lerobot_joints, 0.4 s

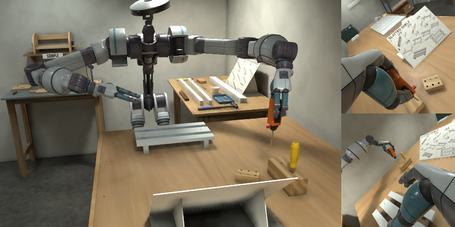R joints 68 72 -48 118 134 -43 11, 561 -158 1079, -43 80 -42, 88 47 0, 119, tips 21 -14 152, 30 129 154, 6 130 155. L joints 116 42 -83 49 95 -61 -11, 984 417 1080, -4 -4 -100, -95 31 3, 31, tips 38 -32 152, 28 -88 155, 5 -80 153. Torso joints 456. Base. Camera 2153 -198 1496, -94 15 -31, 16 99 -3
{"right_j1.pos": 67.8, "right_j2.pos": 72.3, "right_j3.pos": -48.4, "right_j4.pos": 118.4, "right_j5.pos": 133.7, "right_j6.pos": -42.8, "right_j7.pos": 10.8, "right_grip.pos": 100, "right_thumb_x.pos": 21.4, "right_thumb_y.pos": -14.0, "right_thumb_z.pos": 151.8, "right_index_x.pos": 30.1, "right_index_y.pos": 129.5, "right_index_z.pos": 153.6, "right_middle_x.pos": 5.7, "right_middle_y.pos": 130.2, "right_middle_z.pos": 154.5, "left_j1.pos": 116.0, "left_j2.pos": 41.7, "left_j3.pos": -83.3, "left_j4.pos": 49.5, "left_j5.pos": 95.1, "left_j6.pos": -61.2, "left_j7.pos": -11.4, "left_grip.pos": 26, "left_thumb_x.pos": 37.8, "left_thumb_y.pos": -32.3, "left_thumb_z.pos": 152.5, "left_index_x.pos": 28.3, "left_index_y.pos": -88.2, "left_index_z.pos": 154.9, "left_middle_x.pos": 5.3, "left_middle_y.pos": -79.9, "left_middle_z.pos": 152.6, "t1.pos": 455.7, "forward.pos": 0.0, "left.pos": 0.0, "turn_left.pos": 0.0}

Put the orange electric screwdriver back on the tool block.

{"right_j1.pos": 67.8, "right_j2.pos": 72.4, "right_j3.pos": -48.4, "right_j4.pos": 118.6, "right_j5.pos": 133.6, "right_j6.pos": -42.6, "right_j7.pos": 10.9, "right_grip.pos": 100, "right_thumb_x.pos": 21.5, "right_thumb_y.pos": -14.1, "right_thumb_z.pos": 152.0, "right_index_x.pos": 30.0, "right_index_y.pos": 128.9, "right_index_z.pos": 153.7, "right_middle_x.pos": 5.8, "right_middle_y.pos": 130.4, "right_middle_z.pos": 154.5, "left_j1.pos": 115.2, "left_j2.pos": 33.7, "left_j3.pos": -81.3, "left_j4.pos": 32.6, "left_j5.pos": 94.6, "left_j6.pos": -60.1, "left_j7.pos": -17.5, "left_grip.pos": 14, "left_thumb_x.pos": 35.6, "left_thumb_y.pos": -69.6, "left_thumb_z.pos": 138.6, "left_index_x.pos": 28.9, "left_index_y.pos": -58.2, "left_index_z.pos": 145.3, "left_middle_x.pos": 6.0, "left_middle_y.pos": -70.7, "left_middle_z.pos": 148.9, "t1.pos": 455.2, "forward.pos": 0.0, "left.pos": 0.1, "turn_left.pos": 0.0}
